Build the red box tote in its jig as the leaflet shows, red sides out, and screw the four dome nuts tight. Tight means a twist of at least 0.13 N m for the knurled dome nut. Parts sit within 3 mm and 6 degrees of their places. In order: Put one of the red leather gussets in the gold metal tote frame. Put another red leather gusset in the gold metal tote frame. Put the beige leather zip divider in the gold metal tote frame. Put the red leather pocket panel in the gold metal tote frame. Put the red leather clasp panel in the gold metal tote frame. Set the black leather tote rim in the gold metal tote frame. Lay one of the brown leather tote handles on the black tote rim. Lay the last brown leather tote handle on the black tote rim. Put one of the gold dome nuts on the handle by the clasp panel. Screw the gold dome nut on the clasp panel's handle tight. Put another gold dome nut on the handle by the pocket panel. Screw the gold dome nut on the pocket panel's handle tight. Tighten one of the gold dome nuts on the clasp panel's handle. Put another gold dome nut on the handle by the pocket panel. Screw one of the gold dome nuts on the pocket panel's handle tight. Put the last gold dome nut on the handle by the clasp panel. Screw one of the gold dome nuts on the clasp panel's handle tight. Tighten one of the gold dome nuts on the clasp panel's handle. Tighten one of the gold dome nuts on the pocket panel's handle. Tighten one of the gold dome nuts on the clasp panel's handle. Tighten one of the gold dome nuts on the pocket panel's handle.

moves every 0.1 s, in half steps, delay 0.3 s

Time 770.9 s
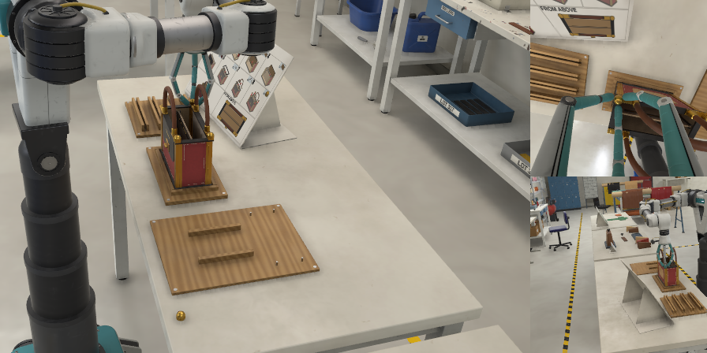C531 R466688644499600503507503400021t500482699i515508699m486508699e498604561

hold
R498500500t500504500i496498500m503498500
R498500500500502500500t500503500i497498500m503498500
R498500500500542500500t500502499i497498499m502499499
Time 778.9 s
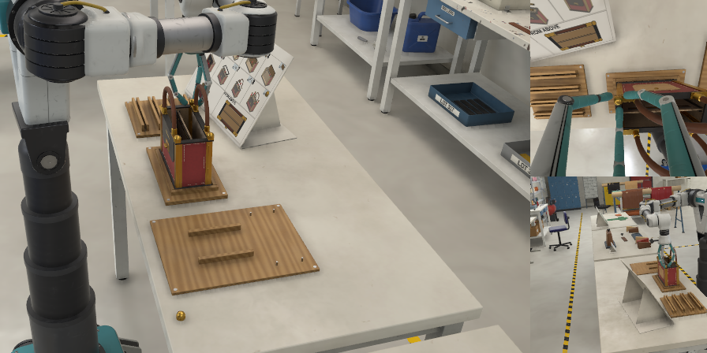C531 R467688643500600503473503404027t500480699i518508699m484511700e498605561

Ri501501500
hold
Ri501501500
hold
R498500500498478500500
R496500502496442500500
R496500504494406502500
R496500504492386503500
R494500504492378505500
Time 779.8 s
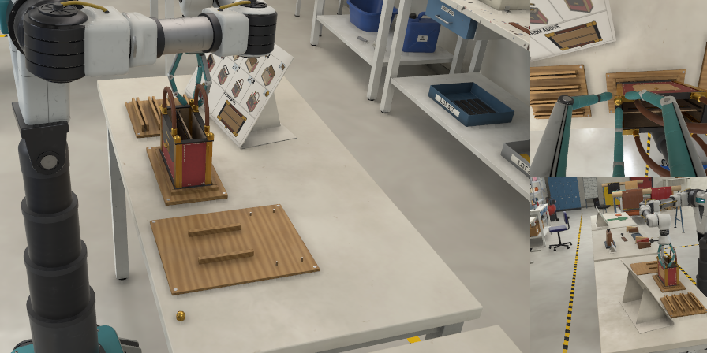C531 R467688643500600503474503403029t500479699i518511699m482511700e498605561

R494500504492376503500
R494500502492396503500
R496500502496434500500
R496500500498468500500
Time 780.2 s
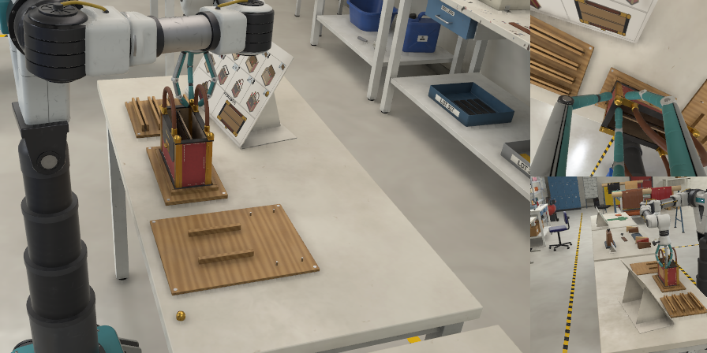C531 R466688645498600499530499404029t500479699i518511699m482511700e496605563

hold
R498498500
hold
Rt500502500i498499500m503498500
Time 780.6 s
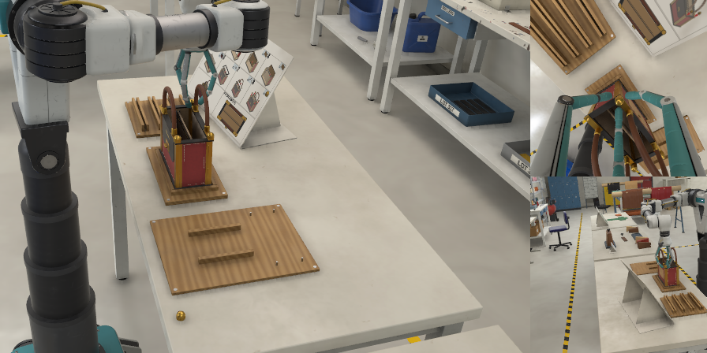C531 R464688646498600495569497427029t500479699i518511699m482511700e495605565

Rt500501500m503498499
R498498498500502500500t500506498i492495497m508495497
Rt500503500i497498500m503498500
Rt500503501i497498501m503498501
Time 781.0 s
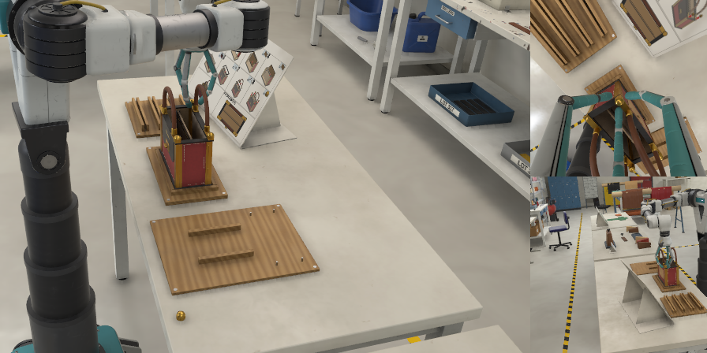C531 R464688646498600495570497428027t500480699i518510699m483510700e495605565

R496498500500502500500t500501501i503502501m497502501
Rt500504501
R496500500500502500500t500503499i495497499m504497499
R498500500500502500500t500506498i488493497m512493497
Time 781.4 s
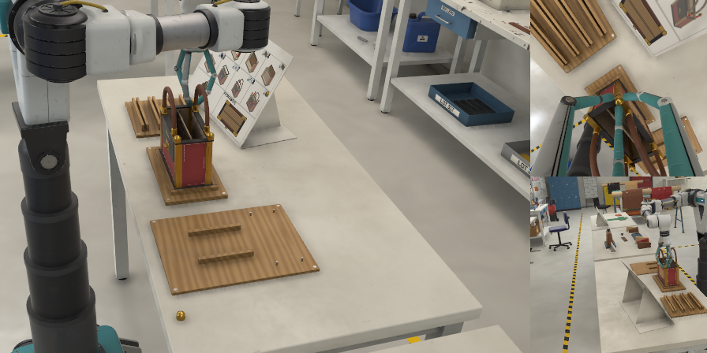C531 R465688645498600495569497428018t500484699i514508699m488507699e495605565

Rt500508496i485491495m515491495
R498498500500502500500t500506498i489494496m511495496
Rm511497496
Ri489494496
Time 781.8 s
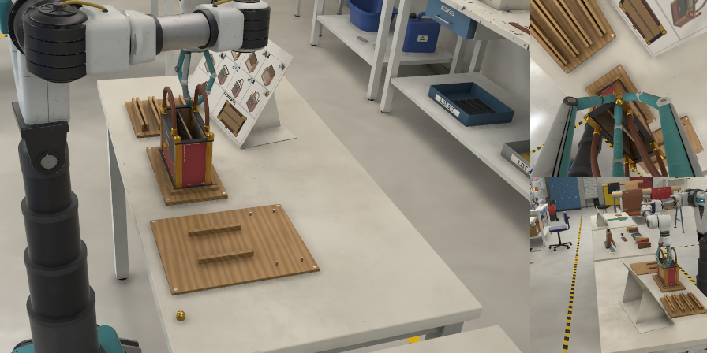C531 R464688645498600495568498427014t500487699i513507699m489505699e495605565

Rt500506498
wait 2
Rt500510497i484490494m517494494
R496498500500504498500t500511496i483489493m518493493
R496498500500520498500i482489493m519493493
R496498500500534496500
R498498500500532498500i482489492
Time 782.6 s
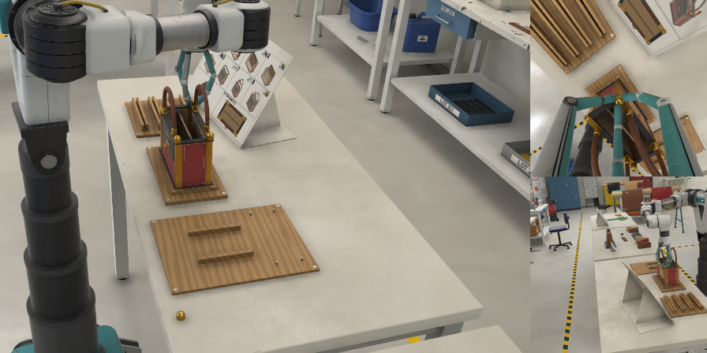C531 R464688645498600495568498426013t500488698i513507699m489505699e495605565

hold
Ri481490492m516492493
hold
R498498500500502500500
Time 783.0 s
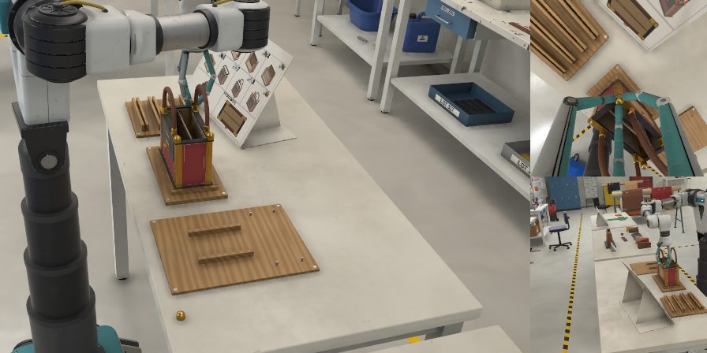C531 R465688645499600495556497417012t500488698i513506699m491506699e495605565

hold
Ri479490492m516490493
R496498500
R496498500500510498500t500511496i478490491m517489492
R496498500500528498500t500512496
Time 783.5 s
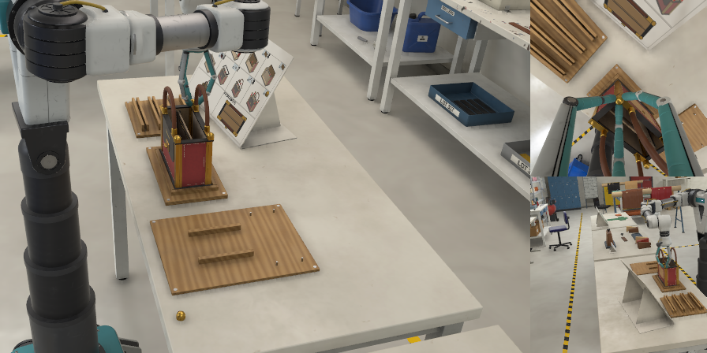C531 R465688645498600495554497416012t500488698i514506699m491506699e495605565

R496498500500534496500i477490491
R496498500500526498500
Ri477492491m515487492
hold
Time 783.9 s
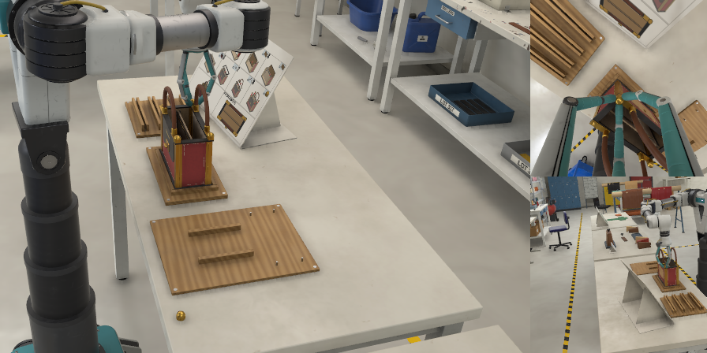C531 R465688645499600495547496412012t500488698i514505699m492506698e495605565

R498498500500502500500
Ri475493491
R498498500500504500500
R498498500500520498500
R498498500500534498500
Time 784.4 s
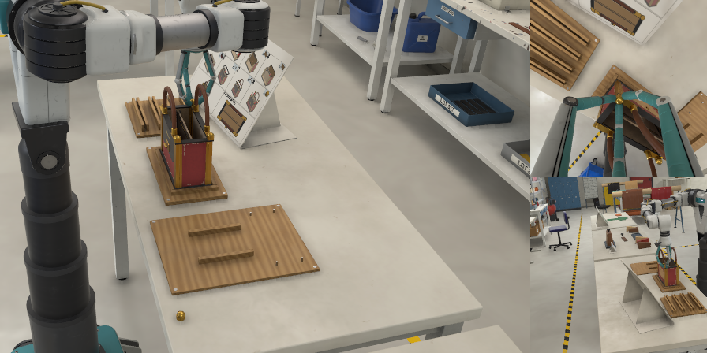C531 R465688645499600495540496408012t500488698i515505699m492505698e495605565

R498498500500534498500
Rt501511496i474494490m515489493
hold
hold
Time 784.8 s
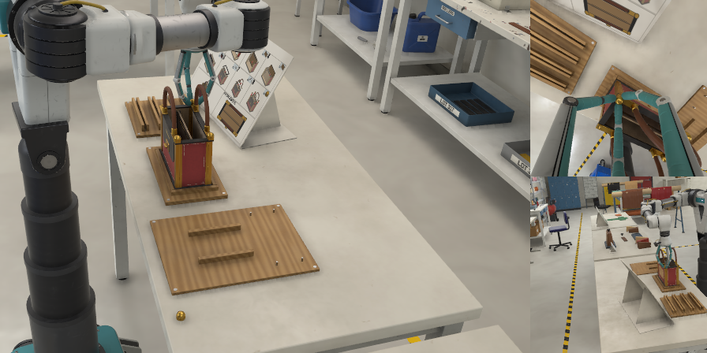C531 R465688645499600496529496404012t500488698i514504699m491505698e495605565

hold
R496498498500518498500t501511496i474496490m515487492
R496498498500534496500
R496498500500534496500
R496498500500522498500t501511496i473498490
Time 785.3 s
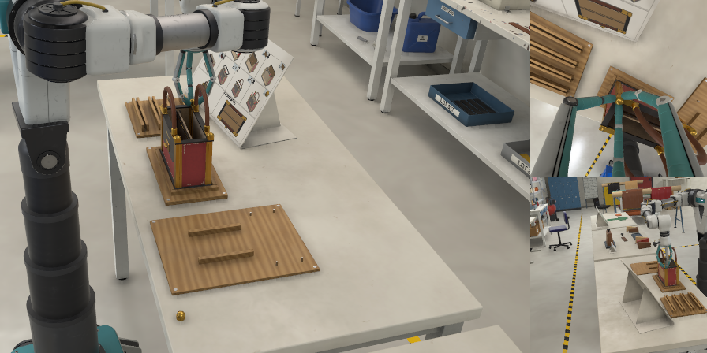C531 R466688645499600496523496403012t500488698i514504699m491505698e495605565

hold
R498498498
Rt501510497i472499490m515485492
hold
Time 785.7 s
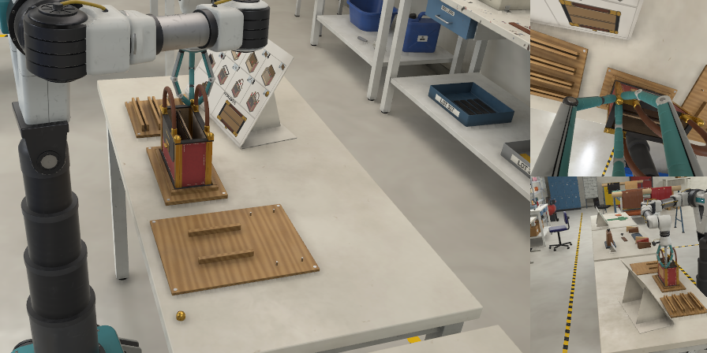C531 R466688644500600496508496400012t500489698i514503699m491506698e495605565

R496498498500510500500t501510497i472500490
R496498498500528498500t501511497i471501490m515485492
R496498498500536498500t501511497
R496498498500528498500t501511496
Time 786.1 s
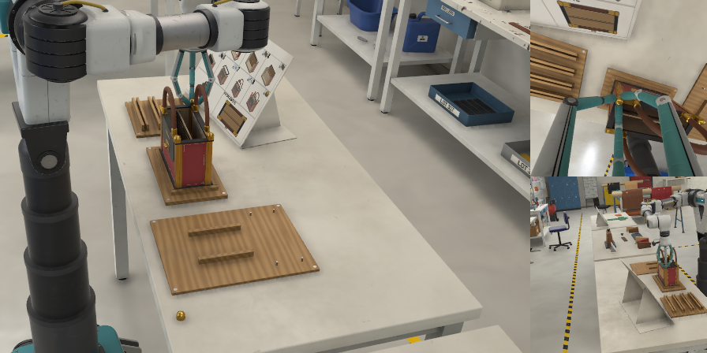C531 R466688644500600496507496400012t500488698i514503699m491505698e495605565

Rt501510496m515483491
Rt501510496
Rt501510496m514482491
Rt501510497
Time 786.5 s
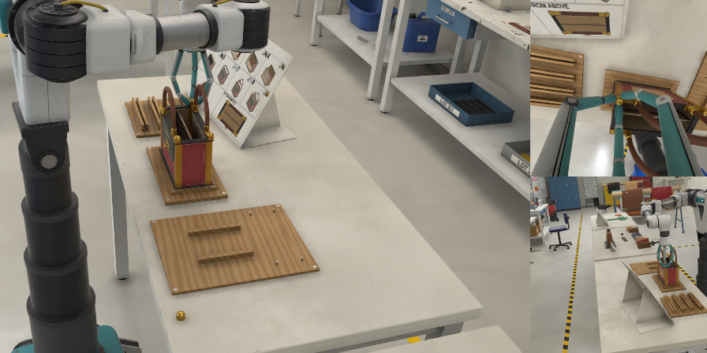C531 R466688644500600496493496400012t500489698i514502699m491506698e495605565

Rt501508498i482495494m512488494
Rt500503499i493501498m504495498
Rt500499500i500501500m499500500
Ri501502500m498501500
Rt500499500i501502500m497501500
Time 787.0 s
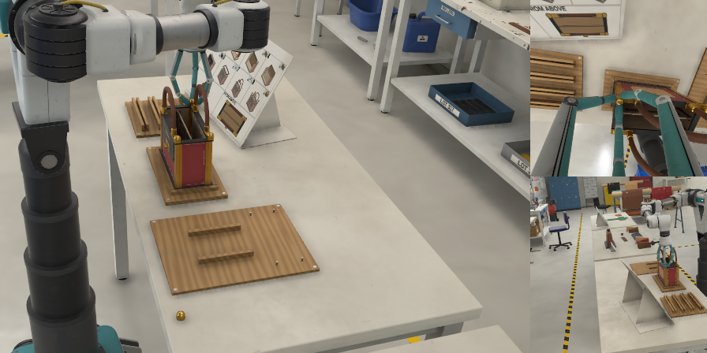C531 R466688644500600496491496401012t500488698i515501698m491506698e495605565

Rt500498500i501503500m497501500
Rt500496500i502504500m496502500
hold
Ri501502500m497502500
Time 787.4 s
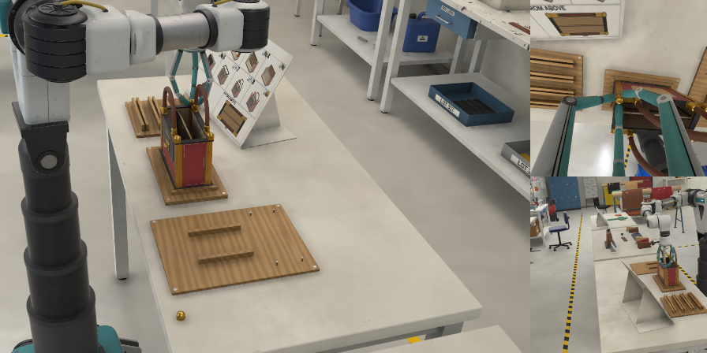C531 R466688644500600496490496401017t500486698i518502699m489507698e495605565

Rt500498500i499503500m497502500
Rt500498501i499503501m497502501
Rt500498501i499503501
hold
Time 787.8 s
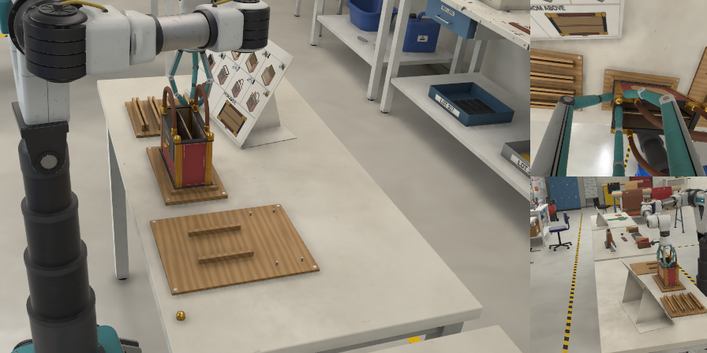C531 R466688644500600496490496401024t500482698i519506699m485509698e495605565

Rt500499500m499500500
Ri499501500
hold
Ri499502499
R498500500500484500500
R498500500500452502500i498502499
R498500500500424504500
R500498500500406506500i499500500
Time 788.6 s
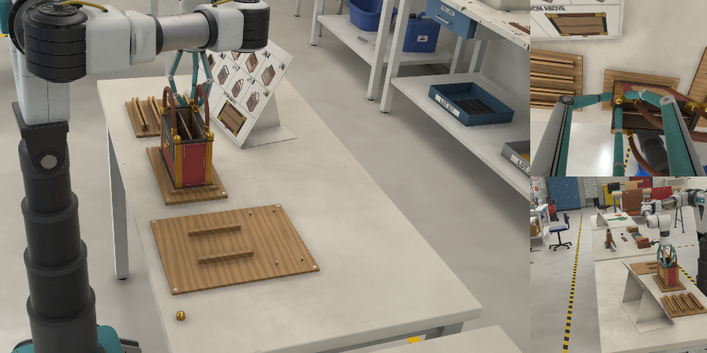C531 R466688644500600496490496401029t500479699i519510699m482511699e495605565

R500498500498400506500i500499500
R500498502498398506500
R498498502498414506500
R498498502500444504500
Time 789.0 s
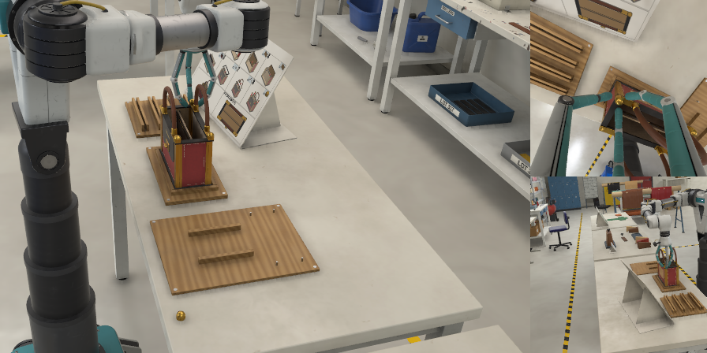C531 R465688645499600496530496405028t500479699i517511699m482510699e495605565

R498498500
hold
hold
hold
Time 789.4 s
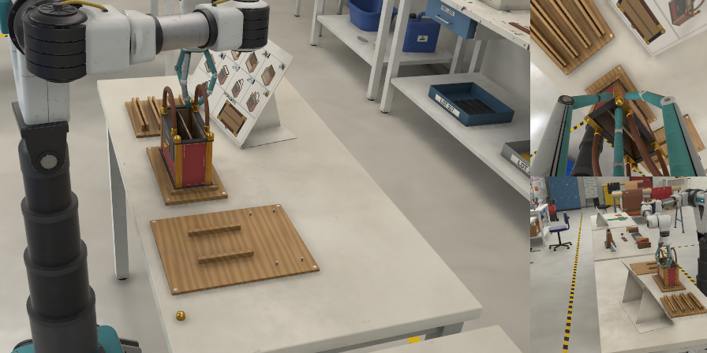C531 R465688646498600495568497427028t500479699i518510699m482510699e495605565

Rt500502500i499499500m502499500
hold
R498498500500502500500t500506498i493496498m507496498
Rt500503500i497499500m503498500
Rt500503501i498499501m503498501
R498498500500502500500t500501501i503502501m497502501
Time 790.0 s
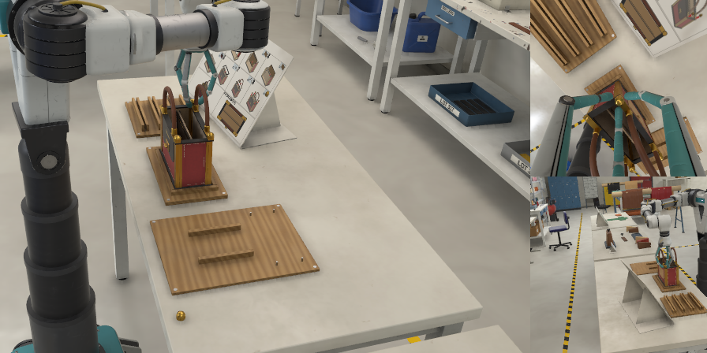C531 R465688646498600495569498428025t500481699i517510699m484510699e495605565

Rt500500501i501500500m500501500
Rt500504498i494496498m506497498
R496498498500502500500t500502500i499499500m502499500
Rt500502500i497499501m499500500
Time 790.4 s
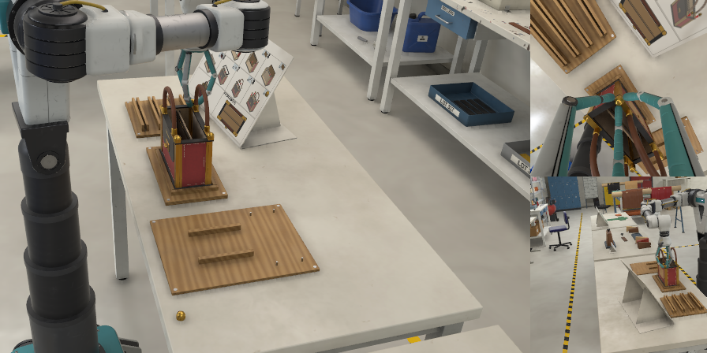C531 R465688646498600495569498427020t500485699i515509699m486508699e495605565

Rt500502500i498499500m502500500
R498498500t500506498i492495497m508496497
Rt500504498i494497497m507496498
Rm505498499
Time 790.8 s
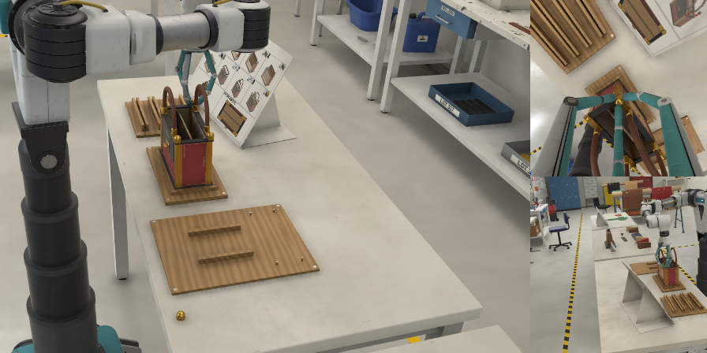C531 R465688646498600495568498427017t500486699i514508700m487507699e495605565

Rt500504499i493497498m506499499
Rt500505498i492496497m507499498
Rt500509497i488493495m512496496
R498500500500502498500i486492495m513495495
R498500498500526496500t500509497m514495495
R498498498500570494500t500509497i485492494
R496498498499612492500t500510497i485492494m515495495
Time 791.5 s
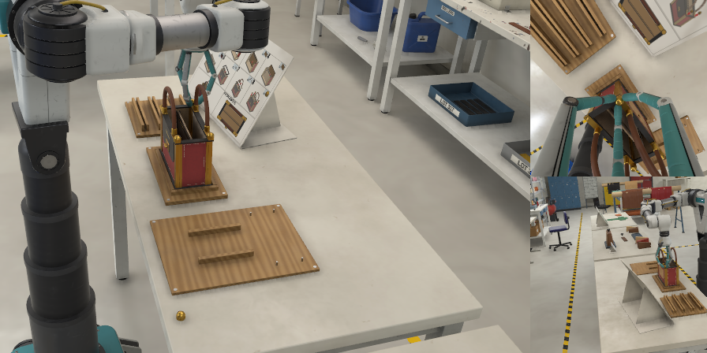C531 R465688646498600495568498427013t500488698i513507699m488505699e495605565

R496498498501638490500i484491494m513494495
R496498498501622492500t500511496i482493493m511492495
R498498498502580494500i479496493m508489495
R498498498500538498500t500513495i476498492m509487494
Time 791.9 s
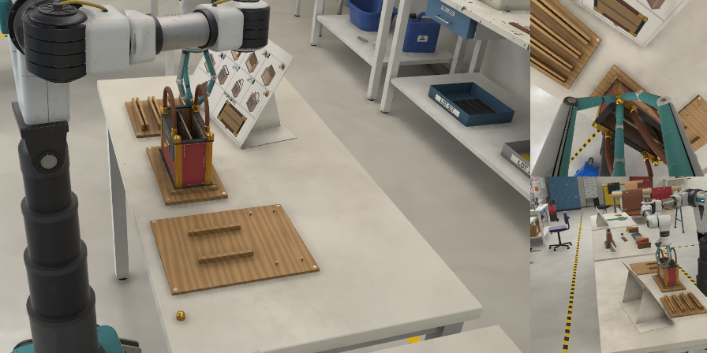C531 R465688645499600495535496406013t500488698i514505699m492508698e495605565

Rt500514495i475499492m510485494
Ri475500491
R496498496i475501492m510484494
Rt500510496i481501494m508489495
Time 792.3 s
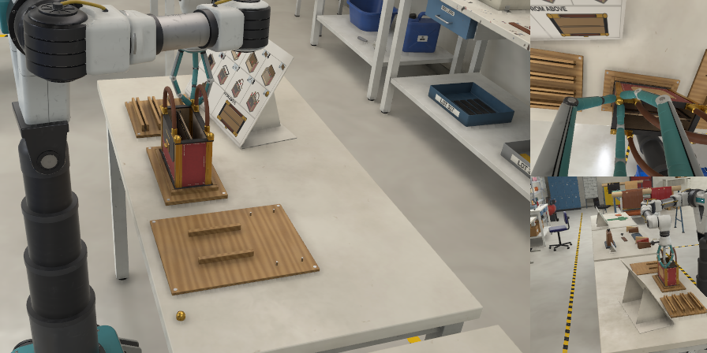C531 R466688644500600496491496401012t500489698i515501698m493509698e495605565

Rt500503499i494500499m503496499
Rt500499500i501500500m500501500
Rt500499500i501501500m499501500
Rt500499500i501502500m498501500
Rt500498500i501503500m497501500
Rt500496500i502503500m496502500
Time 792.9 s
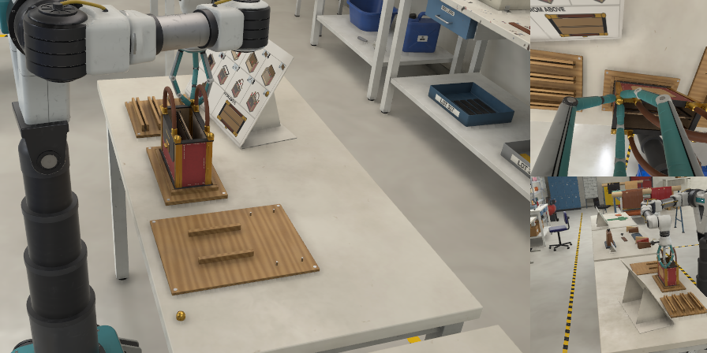C531 R466688644500600496490496401015t500487698i517501699m493509698e495605565

Ri502503500
Ri501501500m497502500
Rt500498501i499503501m496500501
Rt500498501i499504501m495500501
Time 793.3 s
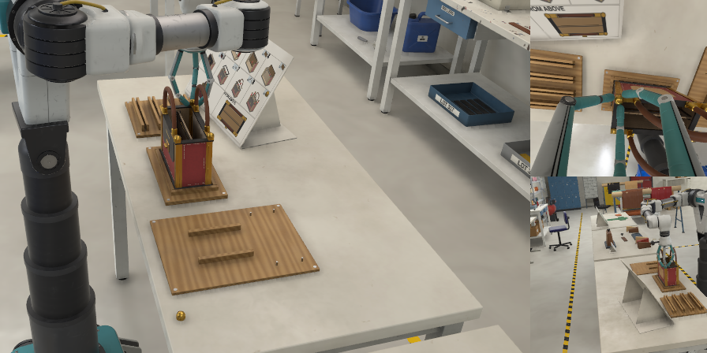C531 R466688643500600496490496401021t500483698i519504699m489511698e495605565

Rt500498501i499504501m496499501
Ri500503500
Rt500499500
Ri499502500m499500500
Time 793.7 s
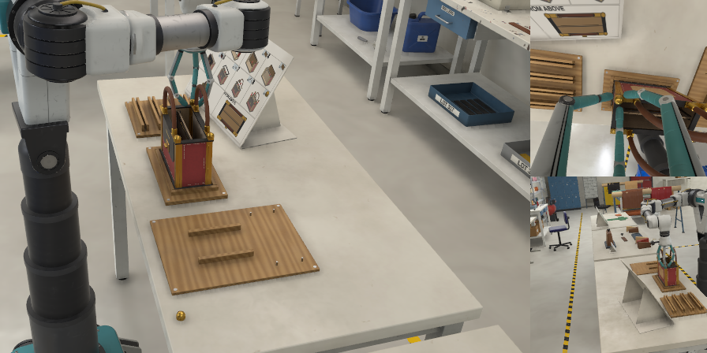C531 R466688643500600496490496401026t500481699i519508700m484511699e495605565

Ri499502500
hold
R498498500500484500500
R498498500500452502500i498501500
R498498500500422504500
R498498502498406506500
R500498502498400506500i501500500
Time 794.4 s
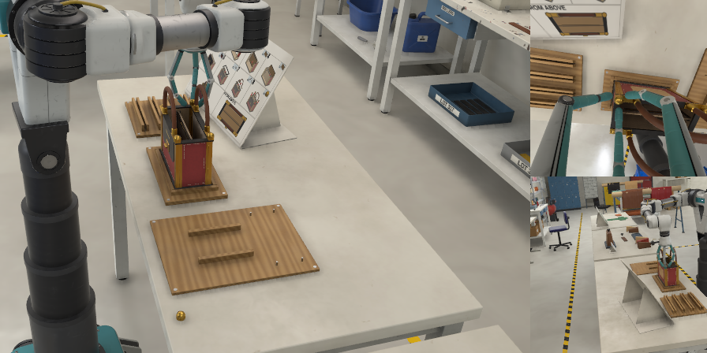C531 R466688644500600496494496400029t500480699i519511700m482511699e495605565

R500498502499398508500
R498498500500414506500
R498498500500444504500
hold
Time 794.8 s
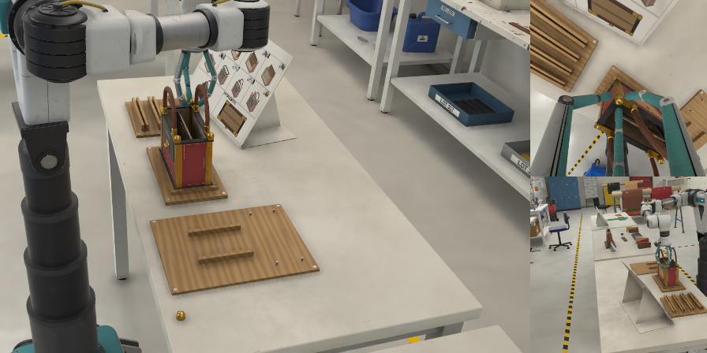C531 R465688645499600495544496410028t500480699i518511700m482511699e495604565

hold
hold
hold
Rt500502500i497498500m502498500
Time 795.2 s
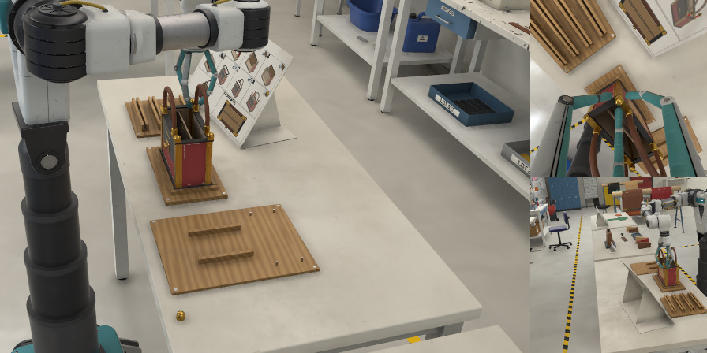C531 R465688646498600495569497428029t500480699i518511700m482511699e495604565

R498498500500502500500i497498499m503498499
Rt500506498i491495497m508495497
Rt500504500i497498500m503498500
R498498500500502500500t500504500i498498501m502499501
Rt500502501i503502501m496502502
Rt500499500i498499499m501500500
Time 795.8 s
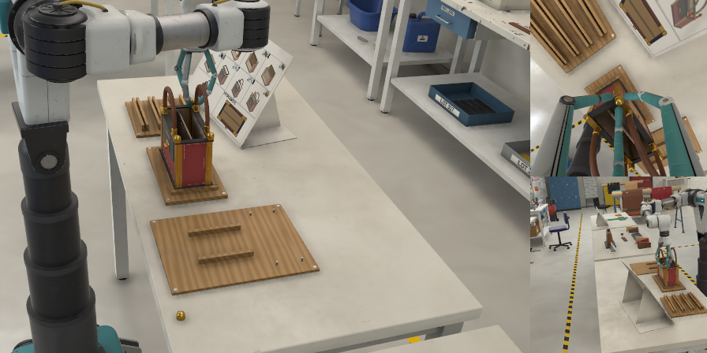C531 R465688646498600495569497428021t500482699i514509699m486508698e495604565

R498500500500502500500t500505498i492495497m507496498
hold
Ri492495498m508496498
R498498500500502498500i492496498
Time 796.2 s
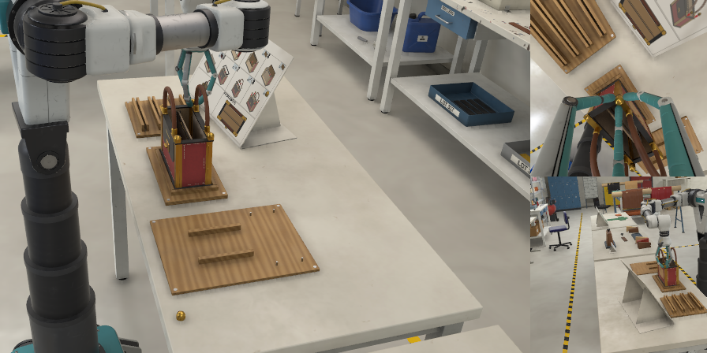C531 R465688646498600495569498427018t500485699i514508699m487508699e495604565

Rt500504499i491496497
hold
R498500500500500500500t500505499m508499497
Ri491495497
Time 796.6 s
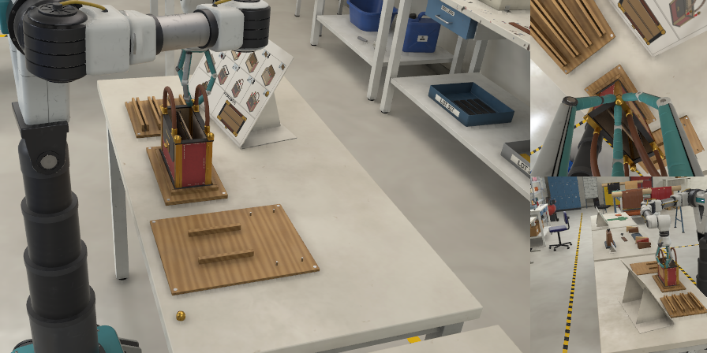C531 R465688646498600495568497427014t500487698i513507699m488505699e495604565

Rm509499497
R496498500500520498500
R496498500500558496500
R496498500500594494500
R494500500501614492500i490495497m507496498
R494500500501622492500
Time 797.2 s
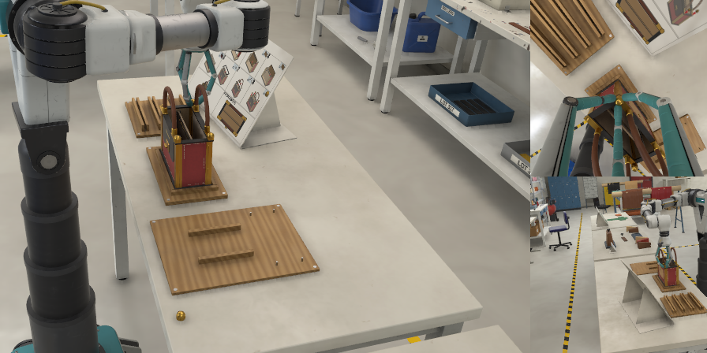C531 R465688645498600495564497423014t500488698i513507699m489506698e495604565

R494500500501624490500t500504499i489499497m502494499
R494498500499604492500t500503499i490502498m500493499
R494498500500566496500i488504497m501492498
R496498498500532498500t500504499i486505497m504492498
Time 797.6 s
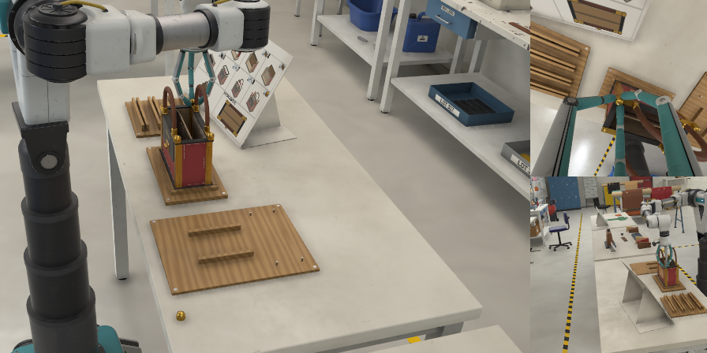C531 R466688644500600496508496400014t500488698i514503699m491509698e495604565

Rm506490497
Rt500504499i488506498m506489497
Rm505488497
hold
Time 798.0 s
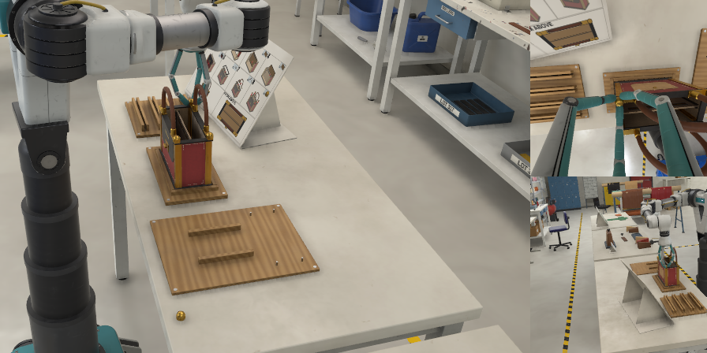C531 R466688643501600496470497405013t500488698i513501698m489509699e495604565

hold
hold
Rm509493496
Rm510494496
Rm510495496
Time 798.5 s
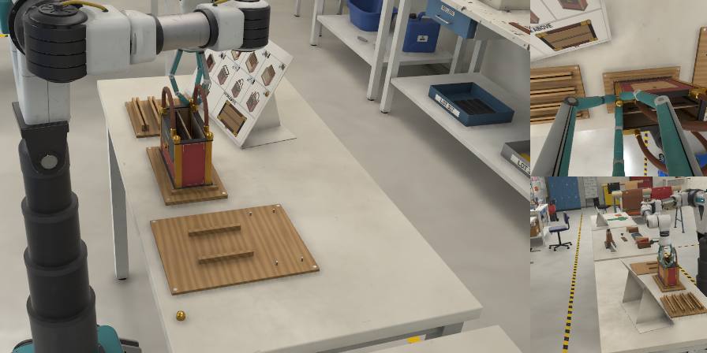C531 R466688643501600496470497405013t500489698i512501698m486505699e495604565

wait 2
Rt500503499
hold
Rt500502499i492501498m508496497
Rt500501500i496502499m503498499
Rt500499500i500501500m499500500
Rt500499500i501501500m499501500
Rt500498500i501502500m498501500
Rt500498500i501503500m497501500
Rt500496500i503504500m496503500
R496498500t500494500i503507500m497504500
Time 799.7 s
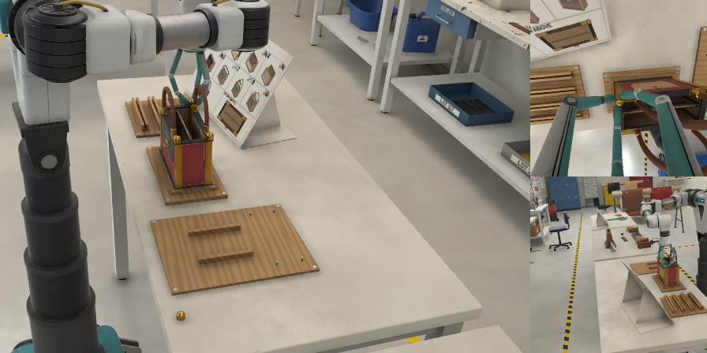C531 R466688643501600496470497405016t500487699i515501699m486504699e495604565

Ri502509501
Rt500497501i501510501m500503501
Ri499508501
Ri498507500
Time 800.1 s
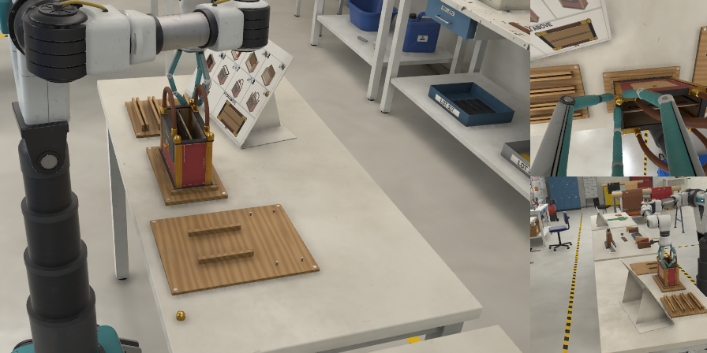C531 R466688643501600496470497405026t500481699i519505699m482508699e495604565

Ri496506500
hold
Ri495505500
Ri494504500
hold
R496500498500486502500i493503499
R494500498498448504500
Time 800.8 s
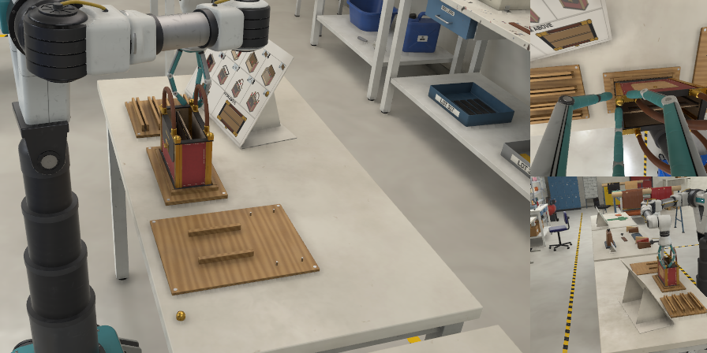C531 R466688643501600496470497405031t500479700i521512700m482510700e495604565

R494500498498412506500i495501499
R494500498499386508500i495499499
R496498500501376508500
R498498498501374508500i498497499
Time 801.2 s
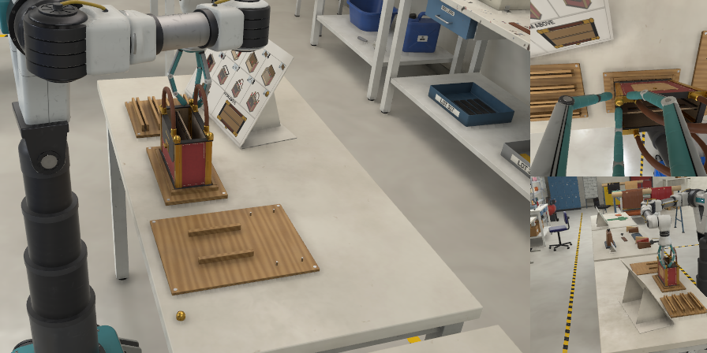C531 R466688643500600496478496403030t500479700i519513700m482510700e495604565

R498498498501388508500i502498500
R498498498498424504500
R496498500500460502500i503499501
hold
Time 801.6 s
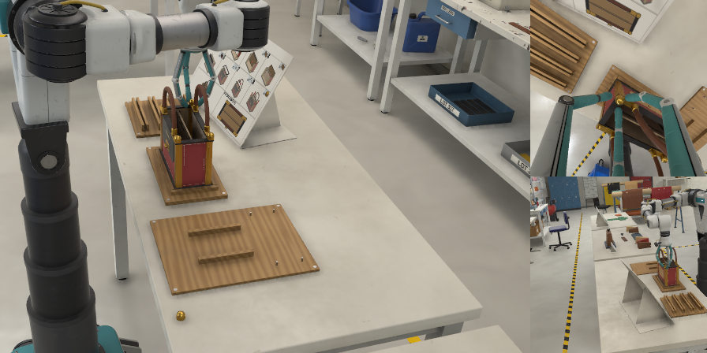C531 R465688645499600495542496409028t500479700i515512699m482510700e495604565

hold
R498498500500500500500
R498498500500502500500
R502500502500514504500
